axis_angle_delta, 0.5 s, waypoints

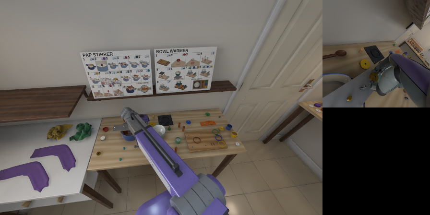R 663 -10 111, 0 0 -100, 12 -99 0, 20, tips 16 30 122, 24 66 123, 6 64 122, -8 29 65, -17 31 56. Base. Camera 31 136 892, 66 -31 -69, -43 -90 0

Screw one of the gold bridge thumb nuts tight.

position: 0.0 0.0 0.0; rotation: -0.16 0.96 0.21 0.4; gripper: 2.9; thumb: 0.0 -0.5 0.0; index: 0.0 0.5 0.0; middle: 0.0 0.5 0.0; ring: 0.0 0.0 0.1; little: 0.1 0.0 0.1
base: 0.0 0.0 0.0
